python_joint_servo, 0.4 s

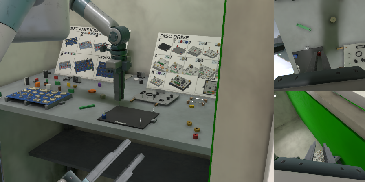R joints -39 37 -36 99 23 74 -148, 221 -215 169, 81 36 46, 59 -43 -69, 30. L joints 52 74 -95 115 60 -59 3, 388 446 55, 0 0 -100, 74 68 0, 16. Torso joints 930. Base. Camera 23 -802 512, 32 89 -31, 94 -33 1
right.servo_j([-0.685, 0.641, -0.632, 1.724, 0.408, 1.295, -2.588])
right.gripper.move(0.030)
left.servo_j([0.912, 1.293, -1.651, 2.013, 1.043, -1.025, 0.050])
left.gripper.move(0.016)
torso.move(0.930)
base.move(0.000, 0.000, 0.000)

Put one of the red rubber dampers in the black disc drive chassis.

left.servo_j([0.894, 1.278, -1.656, 1.988, 1.030, -1.005, 0.051])
left.gripper.move(0.000)
